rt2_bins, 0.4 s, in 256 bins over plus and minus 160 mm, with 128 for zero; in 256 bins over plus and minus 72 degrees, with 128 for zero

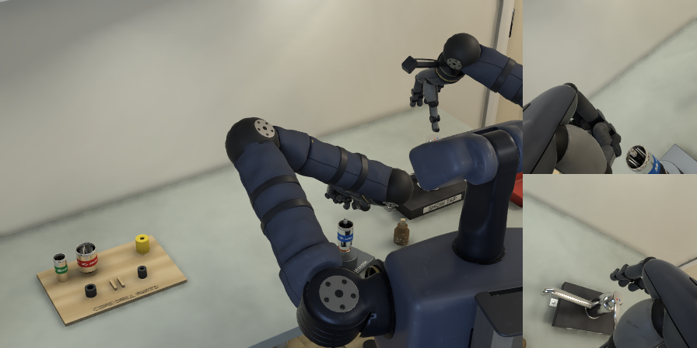R 640 -161 1171, 0 0 -100, 100 0 0, 96, tips 15 -12 123, 21 106 124, 4 106 125, -13 107 122, -28 104 102. L 535 47 1030, 33 10 -94, -89 -29 -35, 0, tips 24 -45 83, 17 -48 125, 6 -43 75, -10 -40 66, -22 -38 60. Camera -918 562 2101, 82 -19 -54, -23 -97 -1

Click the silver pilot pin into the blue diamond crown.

0 128 128 128 128 128 128 0 128 128 128 128 128 128 128 128 128 128 128 128 128 128 128 128 128 110 128 128 128 255 128 128 127 128 128 128 128 128 128 128 128 128 128 128 128
